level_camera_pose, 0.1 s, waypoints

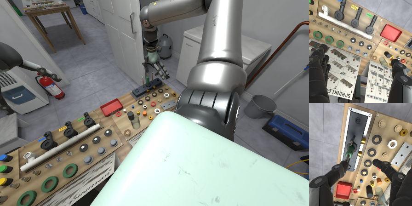R -18 457 616, 0 100 0, 84 0 -54, 50, tips 0 -35 145, 23 103 129, 0 33 147, -23 103 129. L -387 258 250, 0 100 0, 54 0 84, 126, tips 0 76 145, 23 -74 147, 0 -74 147, -23 -74 147. Camera 621, 0 79 62, 100 0 0
R496614404500600500584500446050t500500500i500500500m500500500r500500500 L403564312500600500554500584126t500500500i500500500m500500500r500500500

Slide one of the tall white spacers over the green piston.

R511622394500600500584500446051i500500501r500500501 L403565312500600500554500584126
